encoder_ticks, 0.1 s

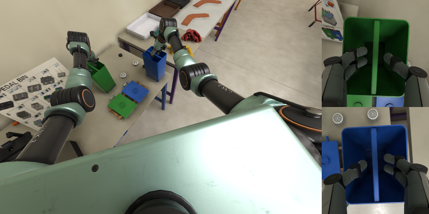R joints 56 -2 43 13 -79 54, 752 -153 216, 33 26 -91, 61 -79 0, 32, tips 0 -25 145, 12 24 146, -12 24 146. L joints 58 -3 39 -18 -79 133, 754 273 215, 32 27 -91, 65 -76 0, 31, tips 0 25 146, 12 -23 146, -12 -24 147. Torso joints 770. Base. Camera 114 -16 749, 40 -11 -91, -27 -96 0
2688,2020,2542,2198,1147,2661,32,0,-25,145,12,24,146,-12,24,146,2713,2016,2495,1839,1148,3562,31,0,25,146,12,-23,146,-12,-24,147,770,0,0,2048

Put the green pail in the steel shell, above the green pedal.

2688,2020,2542,2198,1148,2661,26,0,-20,145,12,20,146,-12,20,146,2710,2017,2500,1840,1146,3561,25,0,20,146,12,-19,146,-12,-19,147,770,0,0,2048
